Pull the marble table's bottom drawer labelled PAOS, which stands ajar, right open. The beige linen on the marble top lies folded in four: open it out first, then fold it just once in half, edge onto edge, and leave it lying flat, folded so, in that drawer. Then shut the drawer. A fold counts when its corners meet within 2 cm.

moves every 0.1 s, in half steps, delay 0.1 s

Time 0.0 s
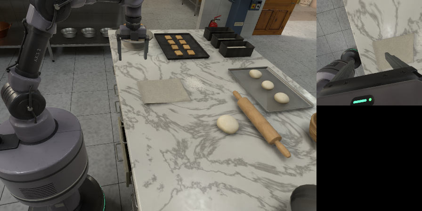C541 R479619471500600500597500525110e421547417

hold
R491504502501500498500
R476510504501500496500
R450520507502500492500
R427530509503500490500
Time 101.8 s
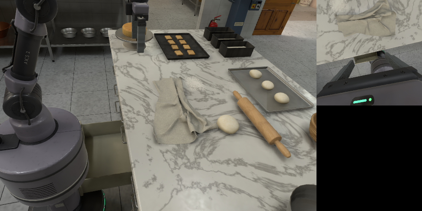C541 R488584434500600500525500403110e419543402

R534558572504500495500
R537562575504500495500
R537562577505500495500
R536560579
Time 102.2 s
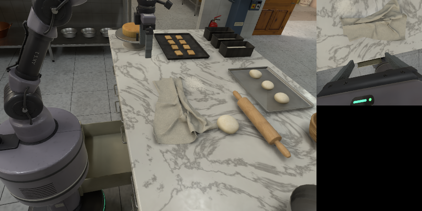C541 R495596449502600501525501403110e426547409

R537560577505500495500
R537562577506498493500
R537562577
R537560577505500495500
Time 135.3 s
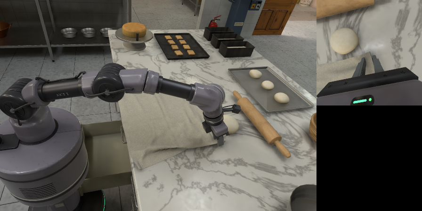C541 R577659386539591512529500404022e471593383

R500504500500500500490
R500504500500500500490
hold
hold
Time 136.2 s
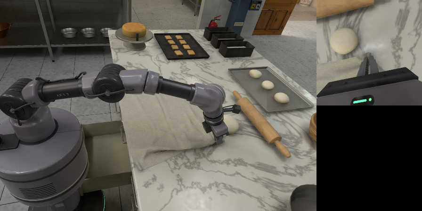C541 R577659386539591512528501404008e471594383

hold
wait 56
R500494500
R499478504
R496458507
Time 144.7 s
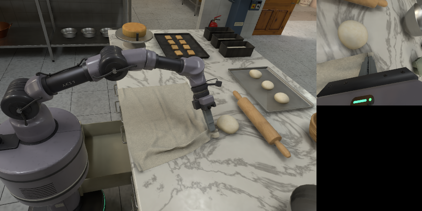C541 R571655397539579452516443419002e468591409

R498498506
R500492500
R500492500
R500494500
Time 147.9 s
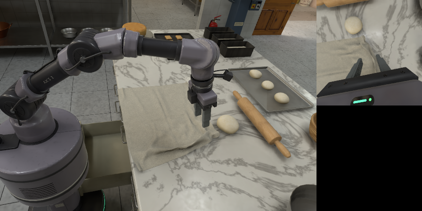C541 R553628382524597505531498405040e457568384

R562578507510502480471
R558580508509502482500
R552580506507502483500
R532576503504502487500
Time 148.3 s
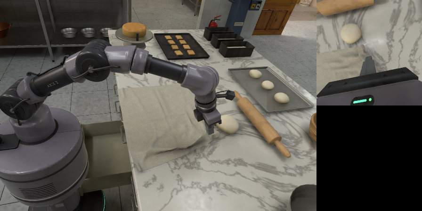C541 R565646384535593511529500404000e462575383

R514568502502502492500
R504546501
R503526497
R504512487
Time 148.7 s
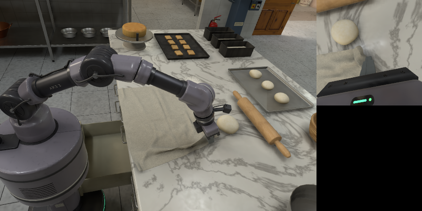C541 R569658384539591512529500404000e464579383

R507504473
R513504462
R517504453
R516504450
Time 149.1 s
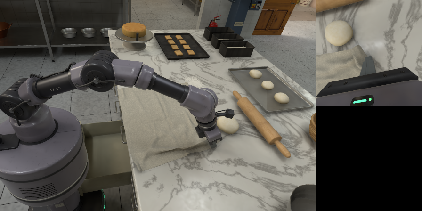C541 R570659378539591512529500404000e466581380

R516506450
R514506456
R512502466
R505490481
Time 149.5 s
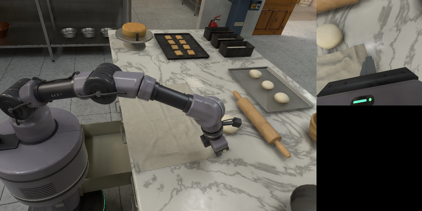C541 R573659369539591512529501404000e468589375

R498472491500500500510
R487444496500500500506
R474422497497500503523
R457416496496498507500
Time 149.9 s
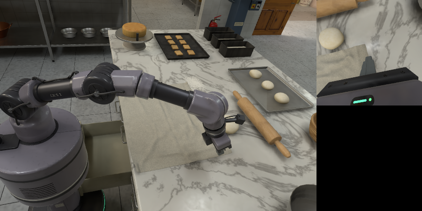C541 R572650366539591512529500404000e468588374

R442420499495498511540
R432424500494498515533
R429424501491498516540
R429426501491498516532
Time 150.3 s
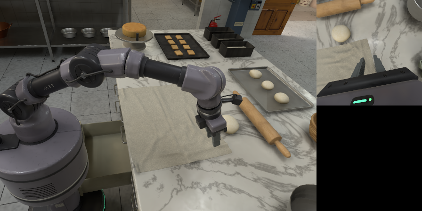C541 R560633366533594509530498405042e460574375

R427426501493498519534
R427426501493498519500
R430426499493498517519
R430428499493498517500
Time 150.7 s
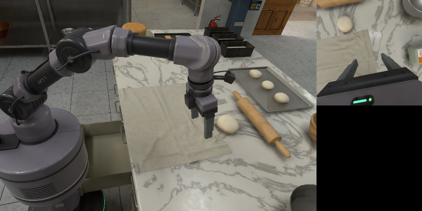C541 R544616366522597503532496405094e453565378

R434432500491498516507
R450450501494498513500
R466468501497500510500
R484488500
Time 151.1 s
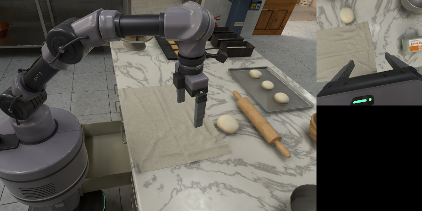C541 R533603366515599499533494406110e448559379

R494498500499500504500
R498500499
hold
hold
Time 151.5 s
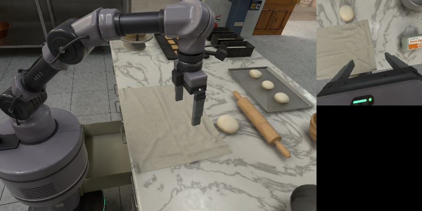C541 R531602366513599499533494406110e448559379

R502516499499500502493
R507536498501502504474
R514562495501504504500
R517584492501504504466
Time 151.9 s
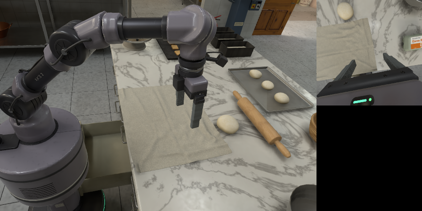C541 R532606365511599499533495406098e449561379

R517596492502504507500
R521600493502506507479
R521602491500506506500
R519602491501506504480
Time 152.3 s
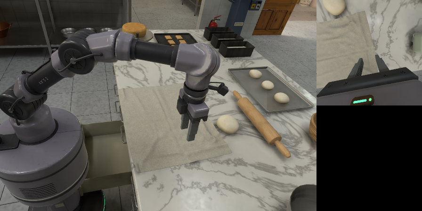C541 R536629364505600500529498404043e454566378

R519602491501506504500
R518598495501504504500
R511590497501502502500
R504576499
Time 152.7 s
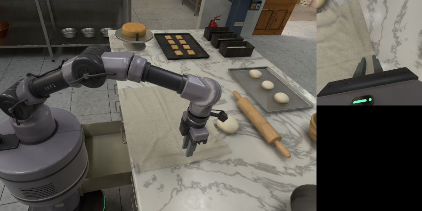C541 R540651362500600500526500403024e461575376

R502550499
R502528501
R500512500
R500508500500500500493
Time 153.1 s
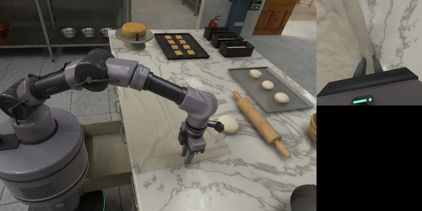C541 R540660362500600501526500403024e463578376

hold
hold
hold
R499508502500500500494
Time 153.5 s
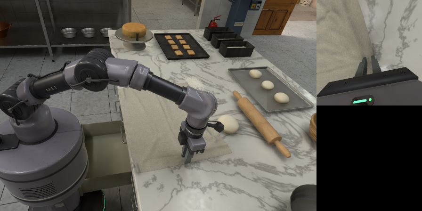C541 R540660362500600500526500403017e463578376

hold
R499508502502500501496
hold
R502508501501500502495
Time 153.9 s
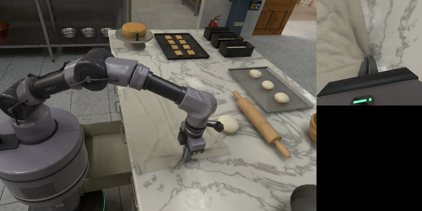C541 R540660362501600500526500403006e463578376

hold
R500508500500500500500
hold
hold
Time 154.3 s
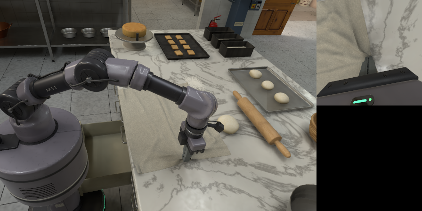C541 R540660362501600500526500403001e463578376

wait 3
R499506502
R499496502
R499484502
R499462504
R498448506
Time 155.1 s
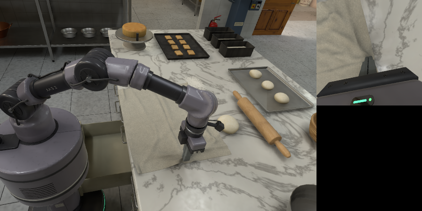C541 R540659362500600500526500403001e463578376

R499456504
R499472504
R499486502
hold
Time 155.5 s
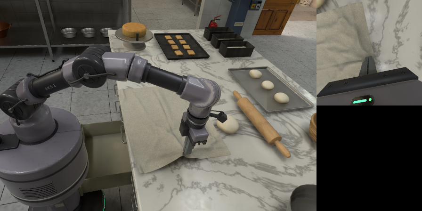C541 R540650363501600500526500403001e461575377

hold
hold
hold
R501510498
R501522496
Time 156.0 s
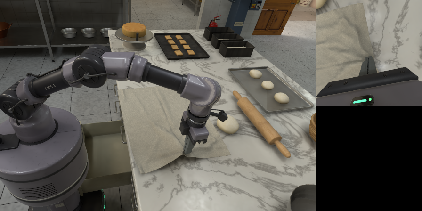C541 R540649363500600500526500403001e462576377

R500534492
R500542492
R502538494
R501526496500500500535
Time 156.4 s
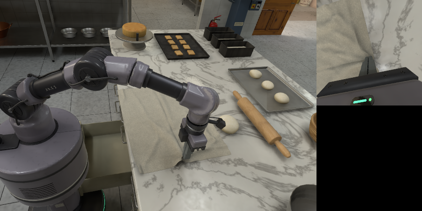C541 R540656362500600501525501403001e462577376

hold
R499498502
R498494506
R498496506
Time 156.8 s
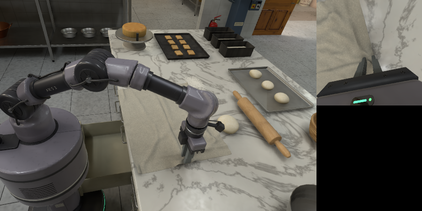C541 R540659362500600501525501403030e463578376

R498500506
R498504506
R498506506
R499506502
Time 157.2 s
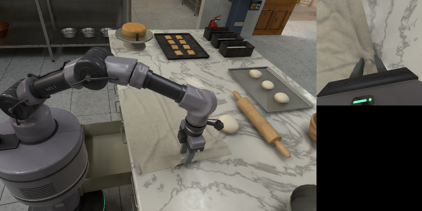C541 R540659363500600500525500403036e462577376

R500508500
R500510500
hold
hold
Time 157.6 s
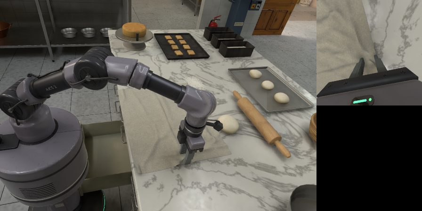C541 R540660363500600500525500403036e463577377

R500506500500500500492
hold
hold
hold
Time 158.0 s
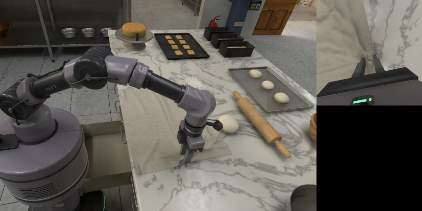C541 R540660363501600500526500403028e462577377

R500508500502500501495
hold
hold
hold
R498506499500500500493
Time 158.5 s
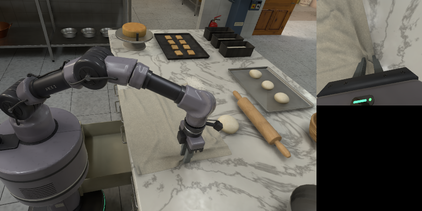C541 R540660363501600500526500403024e462577377

hold
hold
R500508500
R500508500501500502494
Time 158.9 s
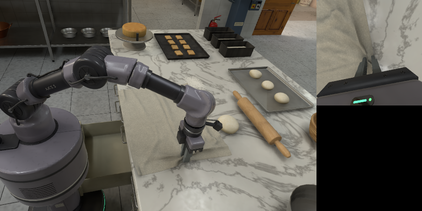C541 R540660363501600500526500403017e462576377

hold
hold
R500506500500500500500
R500506500500500500496
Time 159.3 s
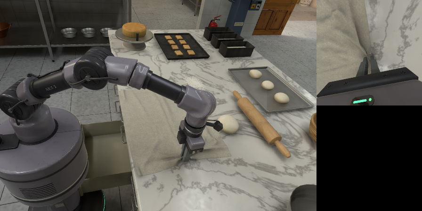C541 R540660363500600500526500403011e462577376

hold
R499508502500500500503
hold
R500508500502500501495
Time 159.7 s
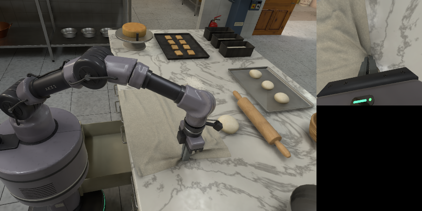C541 R540660363501600500526500403005e462577377

hold
hold
R500506500499500502500
hold
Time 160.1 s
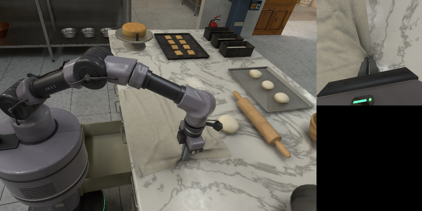C541 R540660363501600501525501403002e462577376

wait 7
R500500500
R499490502
R499472504
R499454504
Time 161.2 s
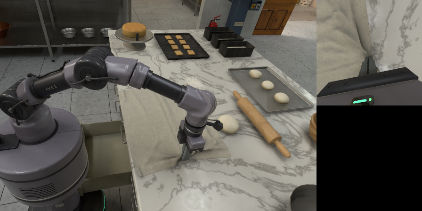C541 R540659363500600501526501403002e462577377

R497452503
R497464503
R499478504
hold
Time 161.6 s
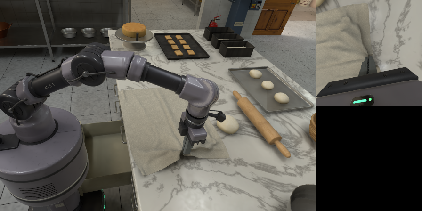C541 R539650364500600501526500403002e461574377

hold
hold
hold
R498486508
R495470519
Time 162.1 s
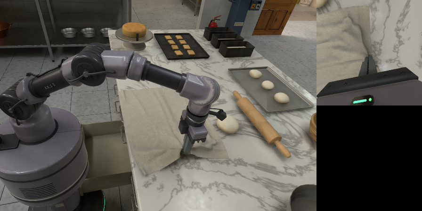C541 R539649364500600501526501403002e461575377

R490450535
R488434544
R484426550
R486426552
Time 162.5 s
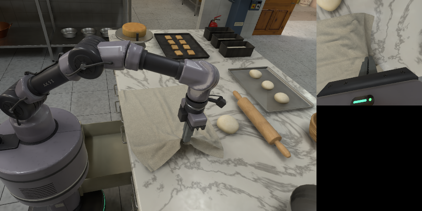C541 R537638371501600500525500403002e458570381

R485428556
R483432560
R482436566
R481444569500500500500
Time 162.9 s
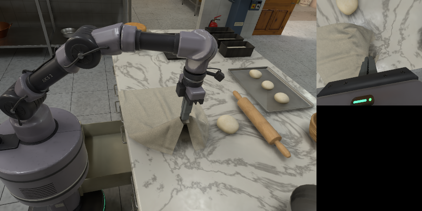C541 R534622383501600500525500403002e455565386

R479450575
R476456578
R478466581500500500500
R476478585496500501500
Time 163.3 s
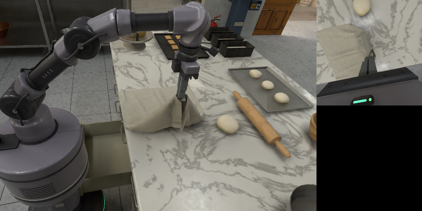C541 R530611399501600500525499403002e452562394

R476490587492500500500
R478500585490500499500
R477510583487500496500
R478522581483500495500
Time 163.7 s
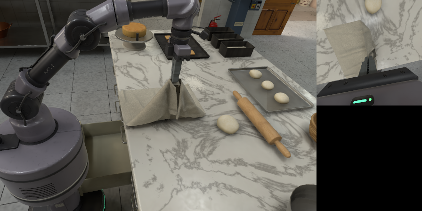C541 R524608418502600493525493403002e448561403

R478530581481500495500
R481536578481500495500
R482540574481500495500
R481546569483500495500
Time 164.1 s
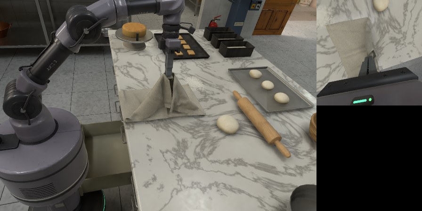C541 R520613433505598481525480405002e445561415

R482554566483500495500
R484558564485498496500
R485562560487498496500
R486564552488500497500
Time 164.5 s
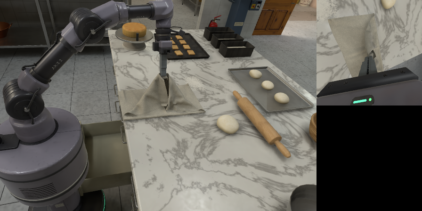C541 R516624448509594467523466409002e444567427

R489562540490500497500
R493556533494500498500
R494552529496500499500
R493554527
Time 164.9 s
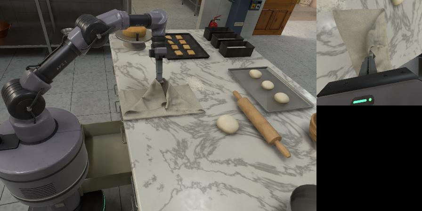C541 R513639459511590458523457413002e445575436

R493556525498500499500
R496552524
R497546520
R496536513
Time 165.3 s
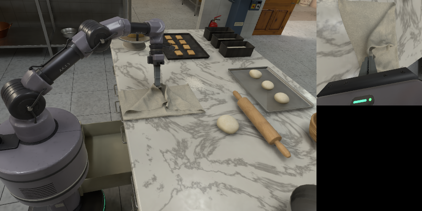C541 R511651465511589456522455413002e446582441

R498518506
R499506502
hold
hold
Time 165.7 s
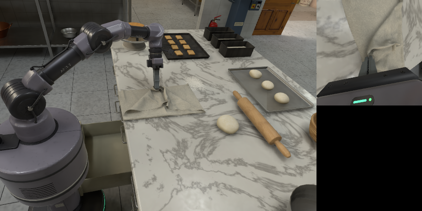C541 R511656467511590457523456413002e446583442

R502486492
R504470485
R506450472
R508436463502500501500
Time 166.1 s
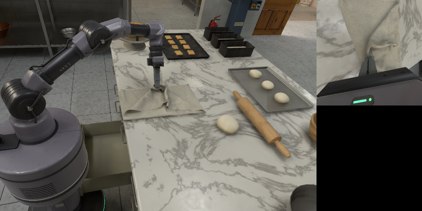C541 R512652464511590457523456413002e446581441

R512430458506500502500
R512432456508500502500
R513434452510500503500
R513436447512500503500
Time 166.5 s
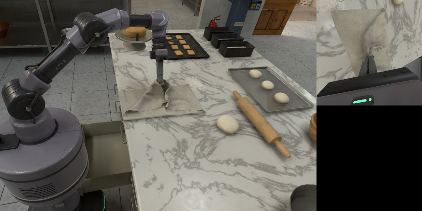C541 R514637455511592463523461411002e445572433

R513440446513500504500
R515444444513500504500
R517450440515500504500
R518454436515500504500
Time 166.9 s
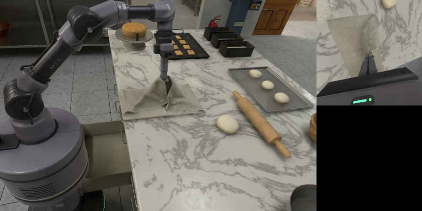C541 R517624443508596473525472407002e444564422

R518458434515502504500
R519464433517502507500
R518472428517500507500
R519480424517500505500
